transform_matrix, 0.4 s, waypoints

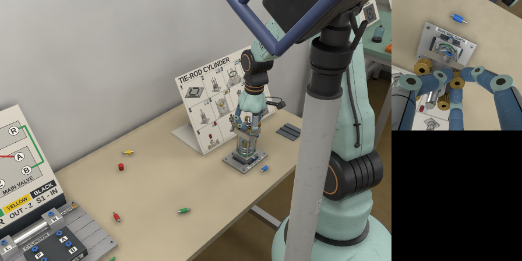R 383 -86 160, 0 0 -100, -4 100 0, 13, tips 0 -13 146, 13 7 147, -14 7 146. Base. Camera -307 653 916, 64 -47 -61, -60 -80 0
matrix: -0.999 -0.041 -0.003 0.383 -0.041 0.999 0.004 -0.086 0.003 0.004 -1.000 0.160; gripper: 0.013; thumb: 0.000 -0.013 0.146; index: 0.013 0.007 0.147; middle: -0.014 0.007 0.146
base: 0.000 0.000 0.000

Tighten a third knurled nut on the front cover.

matrix: -1.000 0.025 0.001 0.384 0.025 1.000 0.001 -0.085 -0.001 0.001 -1.000 0.159; gripper: 0.009; thumb: 0.000 0.008 0.133; index: -0.015 -0.009 0.126; middle: 0.010 -0.005 0.128
